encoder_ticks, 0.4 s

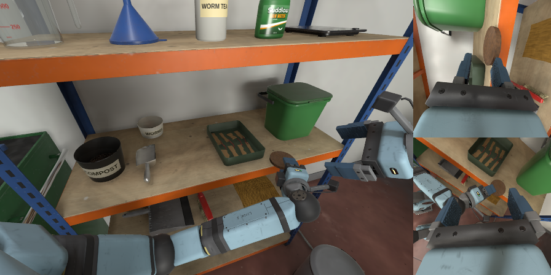R joints 49 30 -36 120 -111 75 -29, 544 -84 223, 34 75 -57, 91 -12 39, 94. L joints 28 -3 -49 92 -53 -76 154, 648 -9 40, 95 27 -17, -17 -5 -98, 41. Torso joints 305. Camera 145 41 468, 72 38 -58, 46 -89 0
2603,2393,1642,3419,790,2899,1718,94,2366,2009,1492,3097,1448,1182,3797,41,305

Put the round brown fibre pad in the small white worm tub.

2603,2393,1642,3418,790,2899,1718,94,2362,2021,1472,3072,1394,1207,3850,41,305
